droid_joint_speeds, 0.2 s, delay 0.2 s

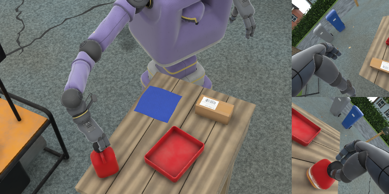R joints 57 67 -21 47 80 -74 -41, 507 -683 984, -1 -1 -100, 99 14 -1, 28, tips 19 18 106, 26 61 107, 7 61 107. L joints 121 7 -82 92 77 -97 83, 482 -33 1192, 0 0 -100, -100 0 0, 83, tips 17 11 104, 26 -92 107, 7 -92 107. Torso joints 328. Camera 1289 -881 2112, -58 30 -75, 52 85 -6

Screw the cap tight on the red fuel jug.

[-0.02, -0.03, 0.00, -0.05, 0.00, 0.04, -0.05, 0.84, 0.005, 0.037, -0.005, 0.000, 0.005, -0.005, 0.000, -0.022, -0.003, 0.00, -0.01, 0.00, -0.02, 0.00, 0.00, -0.01, 0.00, 0.000, 0.000, 0.000, 0.000, 0.000, 0.000, 0.000, 0.000, 0.000, -0.001]
